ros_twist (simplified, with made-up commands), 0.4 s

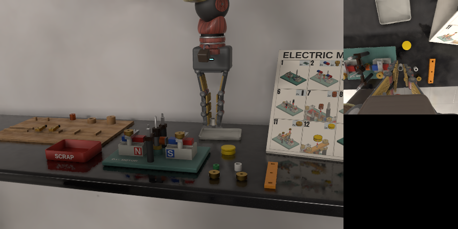R 416 -635 121, 0 1 -100, -28 -96 -1, 16. Camera -516 -565 376, 97 4 -26, 3 -100 -5

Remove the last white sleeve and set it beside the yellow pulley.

twist: {linear: {x: -0.019, y: -0.035, z: -0.174}, angular: {x: 0.00, y: 0.00, z: 0.00}}
gripper: {position: 0.012}
